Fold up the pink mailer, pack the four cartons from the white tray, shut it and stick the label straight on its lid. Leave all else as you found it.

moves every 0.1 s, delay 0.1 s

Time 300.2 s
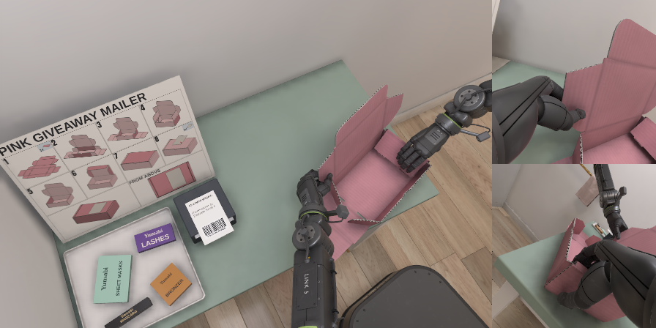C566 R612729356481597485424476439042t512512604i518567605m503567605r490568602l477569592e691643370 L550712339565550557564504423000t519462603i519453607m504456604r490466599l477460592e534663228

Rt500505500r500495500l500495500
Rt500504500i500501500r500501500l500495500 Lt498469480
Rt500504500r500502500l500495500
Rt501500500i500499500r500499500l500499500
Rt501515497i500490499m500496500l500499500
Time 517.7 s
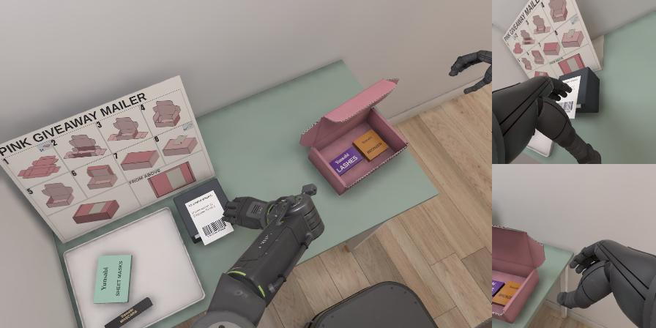C566 R633690394442578476452491587042t513512605i518567605m503567605r490567602l477569592e717647327 L503705311500600500590500456081t513516601i518405601m503405603r490405599l476407582e494625240

L436500472500489501500e497520458
Re499499501 L436502473500489501500e499518465
L435502474500489501500e500515473
L435502476500490501500e501509482
L435502477500490501500
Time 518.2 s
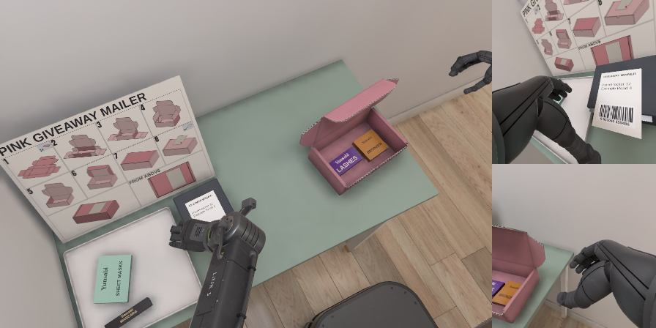C566 R632690393443578476452491587042t513512605i518567605m503567605r490567602l477569592e717647327 L474706300501600500596499471081t513516601i518405601m503405603r490405599l476407582e492633222

L435502480500490501500
L434502481500490501500
L433502483500490501500
L433502484501489501500
L435504484501489501500e498503528
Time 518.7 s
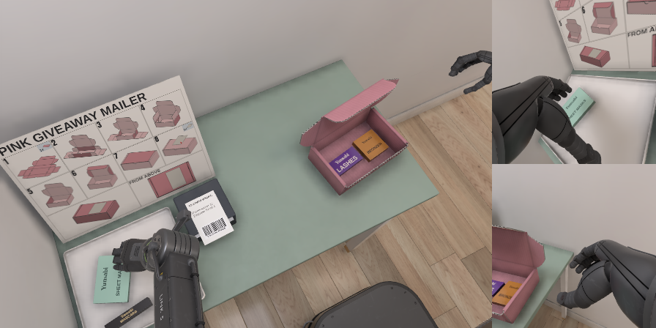C566 R632690393443578476452491587042t513512605i518567605m503567605r490567602l477569592e717647328 L444707290501600499599499486081t513516601i518405601m503405603r490405599l476407582e492635220

L440510485500489501500e501507535
L456527489500490502500e502515540
L475543494500491502500
L491537498500494502500
L499521500
